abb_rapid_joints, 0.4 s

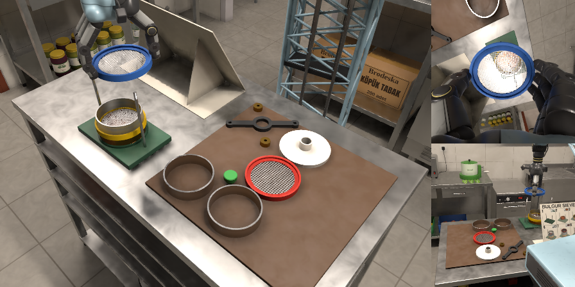R joints 0 47 -24 81 21 56 6, 818 -201 269, 1 -1 -100, 83 -56 1, 129, tips 0 -78 176, 30 68 178, 0 74 178, -30 68 178. Torso joints 667. Base. Camera 1326 393 718, -60 -40 -69, -55 84 -1
MoveAbsJ [-0.2,47.1,-24.1,81.0,20.7,55.7,5.6], vmax, fine, tool0;
g_MoveTo 129.1;
Set_thumb [0.0,-78.3,175.7];
Set_index [30.3,67.8,178.0];
Set_middle [0.0,74.1,178.1];
Set_ring [-30.3,68.3,178.1];
Set_torso [667.1];
Set_base [0.0,0.0,0.0];

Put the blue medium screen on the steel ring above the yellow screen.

MoveAbsJ [3.4,51.8,-24.1,78.3,22.8,54.0,2.6], vmax, fine, tool0;
g_MoveTo 114.1;
Set_thumb [0.0,-60.9,177.9];
Set_index [30.3,57.3,178.9];
Set_middle [0.0,65.4,179.2];
Set_ring [-30.3,57.6,179.0];
Set_torso [668.2];
